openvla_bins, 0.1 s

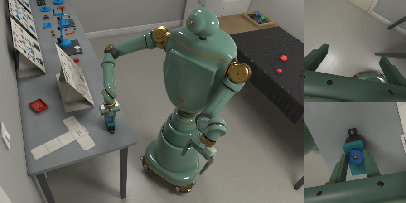R -255 106 1561, -9 71 70, -91 23 -34, 33. L 185 282 1190, -44 81 38, -63 -58 51, 110. Base. Camera 1280, 9 -71 -70

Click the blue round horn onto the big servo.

128 128 128 128 128 128 111 128 128 128 128 128 128 255 128 128 128
